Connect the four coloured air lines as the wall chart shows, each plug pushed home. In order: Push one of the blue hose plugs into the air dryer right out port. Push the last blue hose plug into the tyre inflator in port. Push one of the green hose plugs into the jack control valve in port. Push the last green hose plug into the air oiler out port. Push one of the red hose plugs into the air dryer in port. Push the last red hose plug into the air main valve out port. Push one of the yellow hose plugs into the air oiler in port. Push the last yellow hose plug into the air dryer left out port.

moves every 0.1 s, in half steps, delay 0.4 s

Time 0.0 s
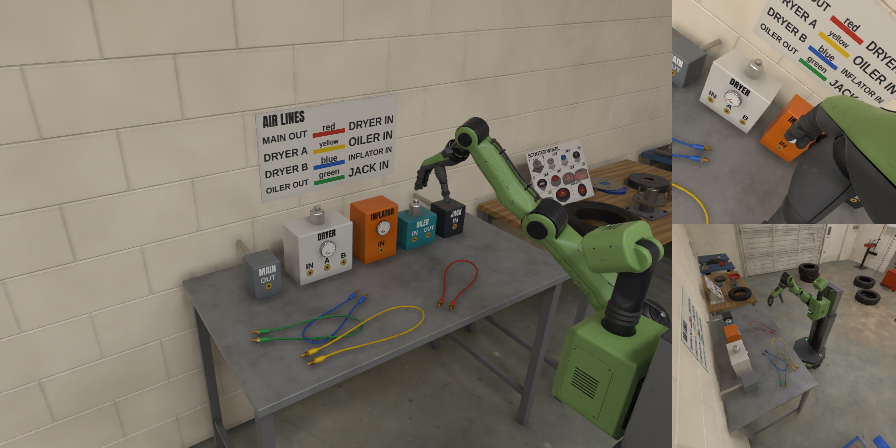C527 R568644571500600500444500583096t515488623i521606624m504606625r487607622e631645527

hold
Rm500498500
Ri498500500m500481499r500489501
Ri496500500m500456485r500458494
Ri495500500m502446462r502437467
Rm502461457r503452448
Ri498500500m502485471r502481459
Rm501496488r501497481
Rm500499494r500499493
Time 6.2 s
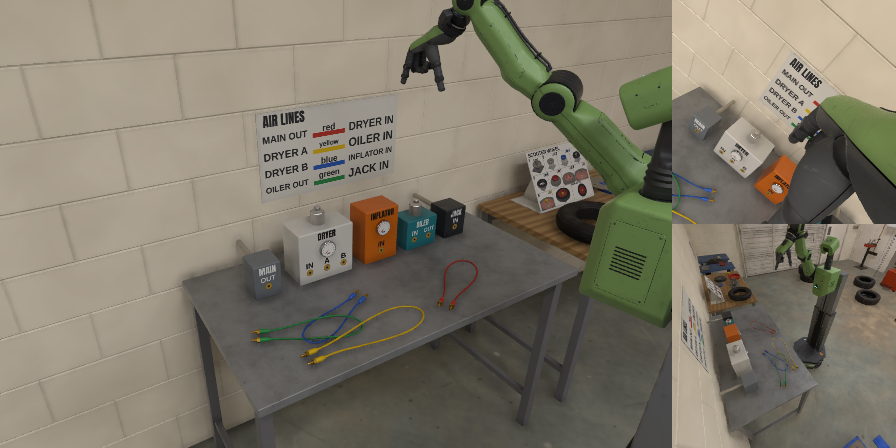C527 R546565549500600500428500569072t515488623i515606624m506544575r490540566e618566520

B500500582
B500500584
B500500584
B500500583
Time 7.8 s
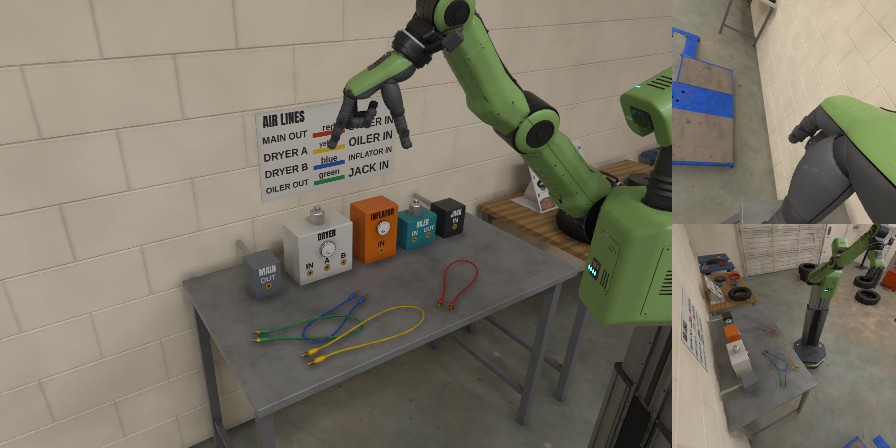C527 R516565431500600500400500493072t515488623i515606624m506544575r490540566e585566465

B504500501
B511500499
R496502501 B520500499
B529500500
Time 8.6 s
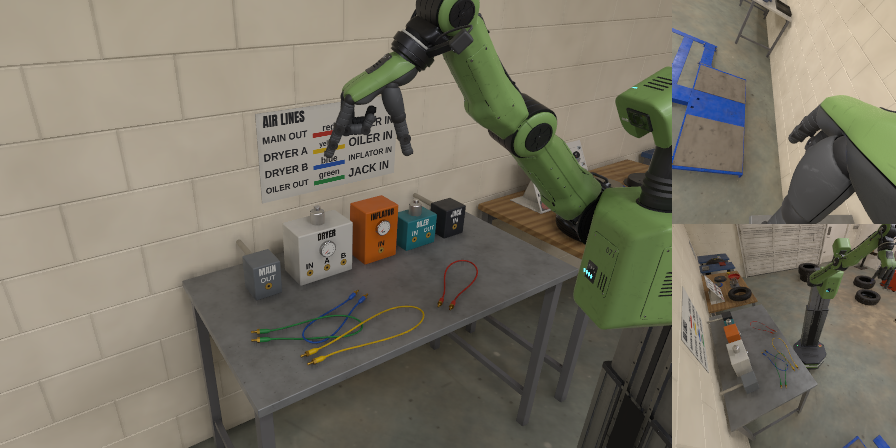C527 R510565425500600500401500489072t515488623i515606624m506544575r490540566e577566460

B563500500
B567500500
B569500500
B571500499
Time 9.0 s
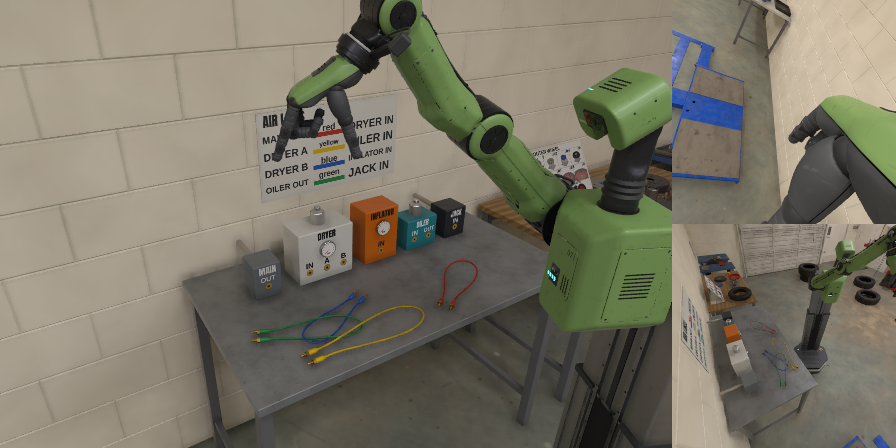C527 R489565423500600500401500489072t515488623i515606624m506544575r490540566e556566458

B572500500
B572500500
B571500500
B568500499
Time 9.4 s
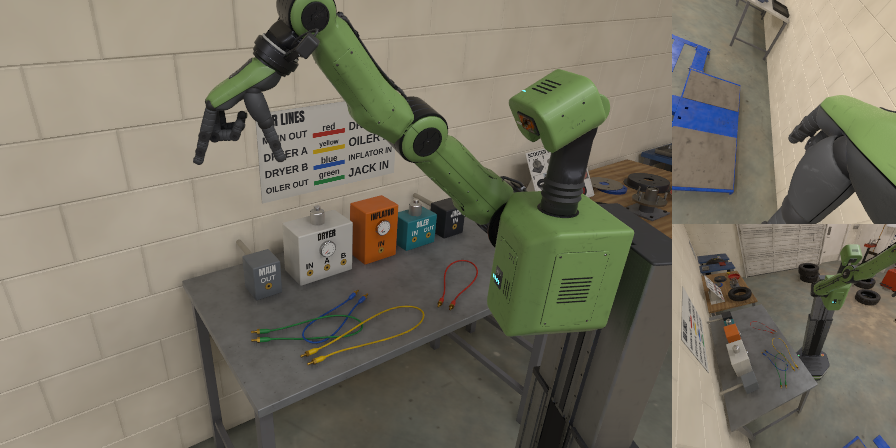C527 R455565419500600500401500489072t515488623i515606624m506544575r490540566e527566455

B564500499
B559500500
B554500500
B547500500
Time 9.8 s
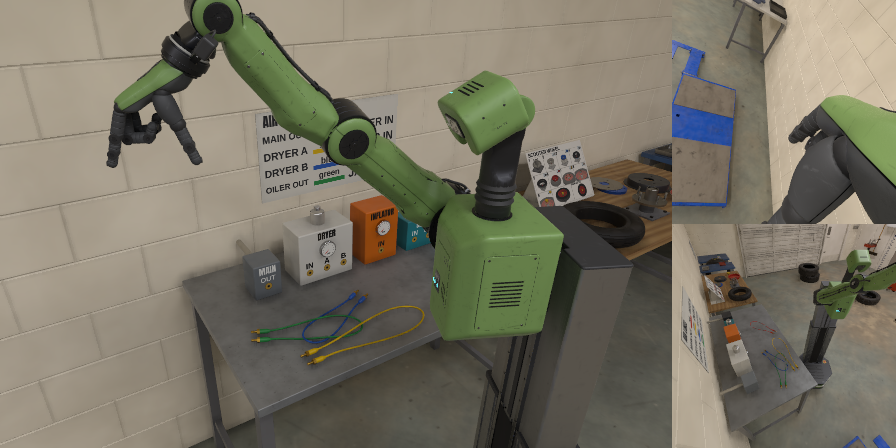C527 R425566416500600500401500489072t515488623i515606624m506544575r490540566e497566451

B540500500
B532500500
B523500500
B514500500
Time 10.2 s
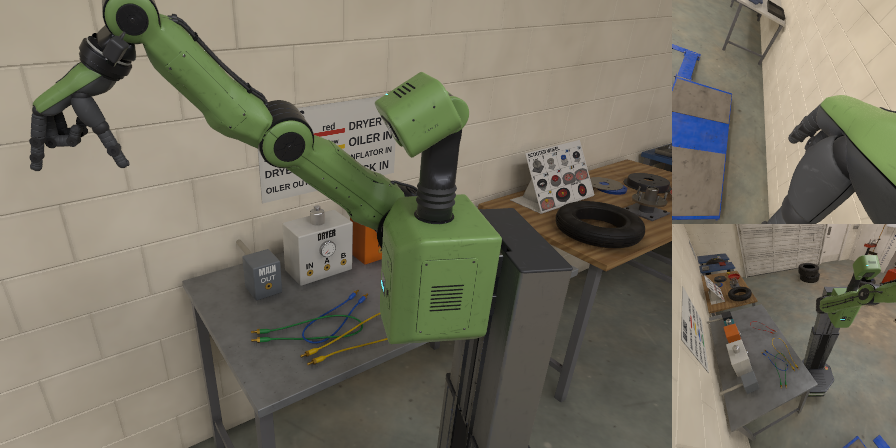C527 R403566413500600500401500489072t515488623i515606624m506544575r490540566e474566449

B506500499
B501500491
B500500477
R500498502 B500500460
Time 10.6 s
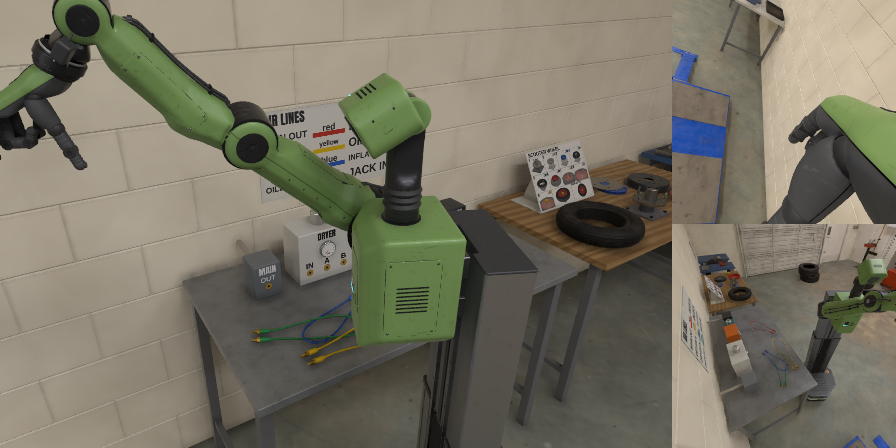C527 R394566412500600500401500489072t515488623i515606624m506544575r490540566e464566448

R495500505 B500500446
R496500507 B500500436
B500500430
B500500429
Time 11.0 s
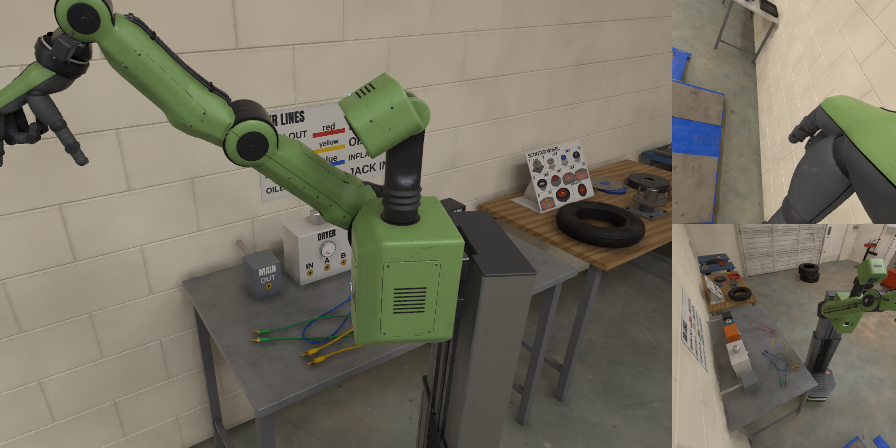C527 R393565424500600500400500497072t515488623i515606624m506544575r490540566e464566452

B500500432
B500500439
B500500450
B500500465
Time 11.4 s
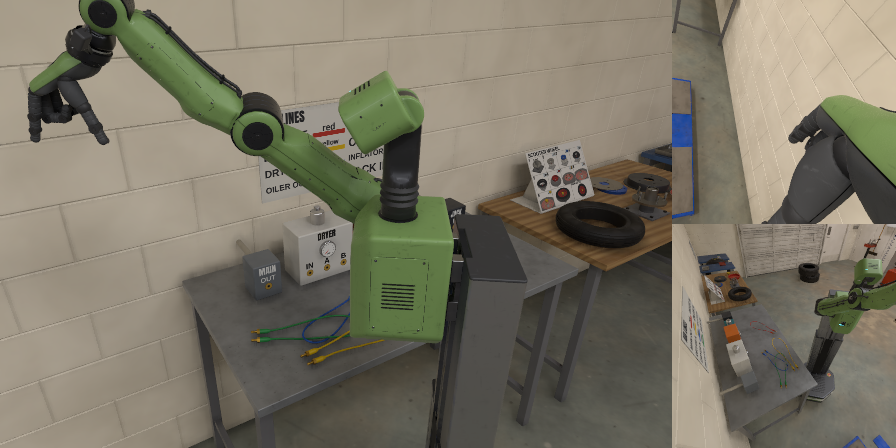C527 R392565455500600500402500518072t515488623i515606624m506544575r490540566e467566468

R499500496 B500500482
hold
R498500492
hold
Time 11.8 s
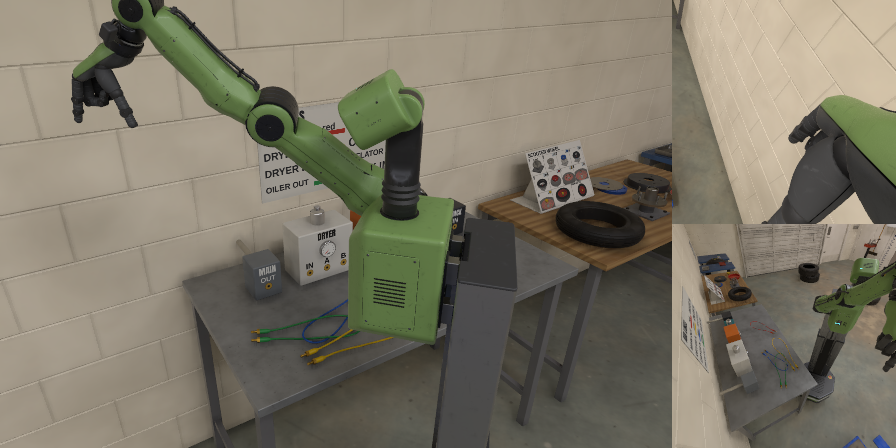C527 R395565474500600500405500530072t515488623i515606624m506544575r490540566e472566479

hold
hold
R499500502t500501500i500499500
R489508505495502503500t500509502i500491502
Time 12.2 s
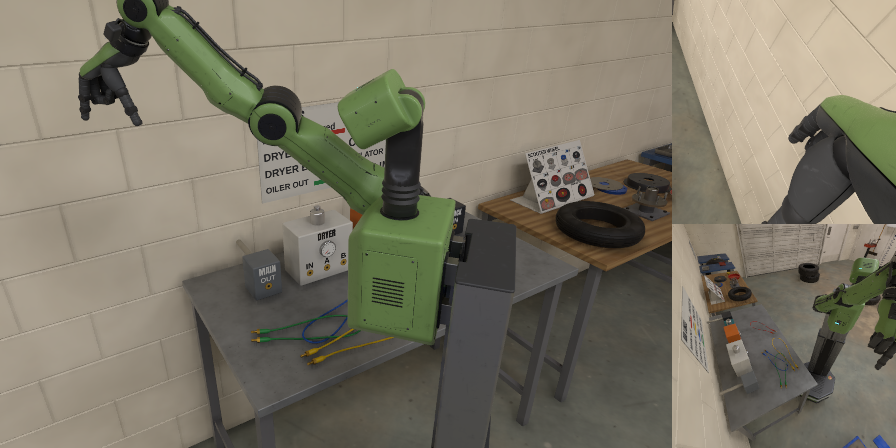C527 R395565474500600500405500531072t515488623i515606624m506544575r490540566e472566479

R474520513487506505500t500513501i500488501
R457546535478516503500t500514499i500485496
R447572559469528499500t500511494i500488491
R449590577466540494500t500511488i501487483
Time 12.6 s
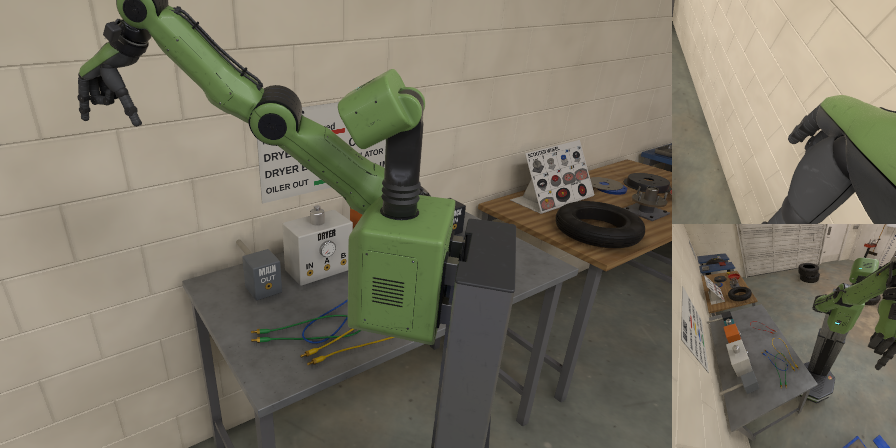C527 R394566475498600497405499532063t515493624i515599625m506544575r490540566e471567480

R460600586464546488500t501511484i501489487
R470600586465550484500t501512488i501490493
R476600584469554483500t501512494i501490499
R482600587471554484500t501510498i501495500
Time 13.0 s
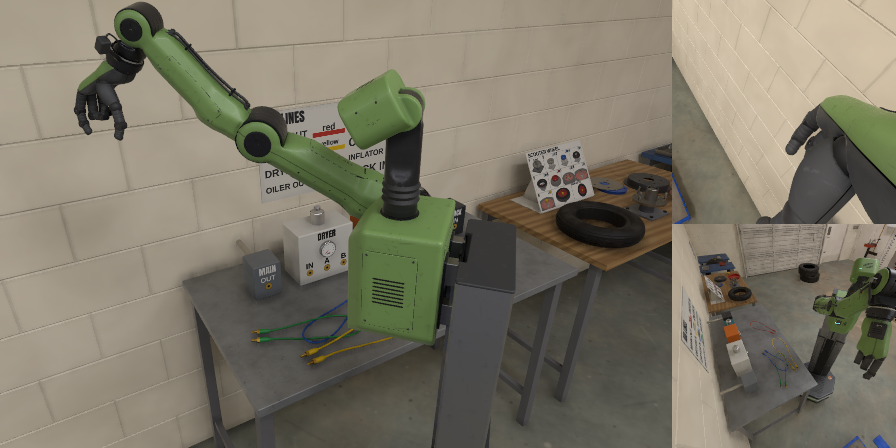C527 R384582487497597476415510552036t516511615i516579611m506544575r490540566e462580488

R490602591473554484500t500502500i500495500
R495602596476556485500t500499500
R501600597478556487500t500499500i500498500
R505600596481556490500t500503500
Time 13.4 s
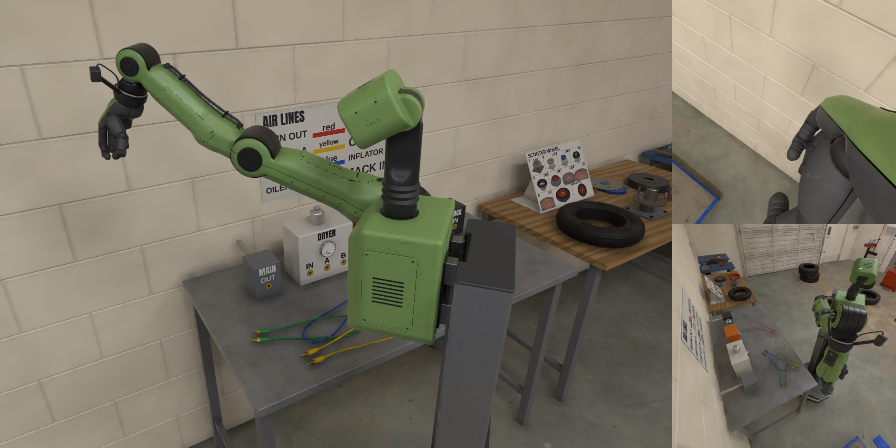C527 R380601502495590457439531573018t517524607i517569608m506544575r490540566e457593499

R507598595484556492500t500501499i500499499
R512596592486556493500t500504498i501496498m500500498r500500498
R519596592489554497500t500501500i500499500m500500499r500500499
R527596592491554498500t500503499i500497499m500500499r500500499
